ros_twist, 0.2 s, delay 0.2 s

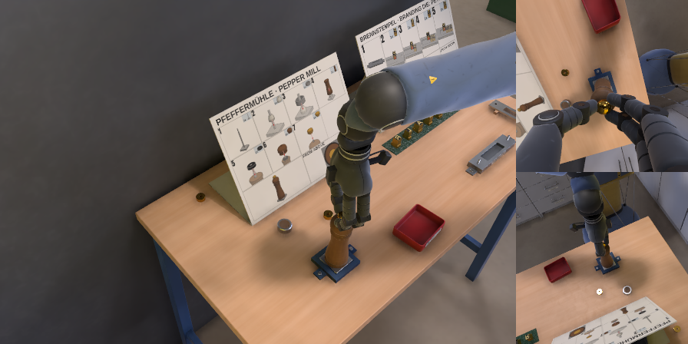R 645 -219 185, -1 1 -100, -93 37 1, 12, tips 0 -18 176, 15 17 178, -15 16 177. Base. Camera 237 337 1034, 53 -43 -73, -63 -77 -1

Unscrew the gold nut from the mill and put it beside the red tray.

twist: {linear: {x: 0.000, y: 0.005, z: 0.000}, angular: {x: 0.02, y: -0.02, z: 1.86}}
gripper: {position: 0.000}
thumb: {thumb_x: 0.000, thumb_y: 0.000, thumb_z: 0.000}
index: {index_x: 0.000, index_y: 0.000, index_z: 0.000}
middle: {middle_x: 0.000, middle_y: 0.000, middle_z: 0.000}
cmd_vel: {linear: {x: 0.000, y: 0.000}, angular: {z: 0.00}}
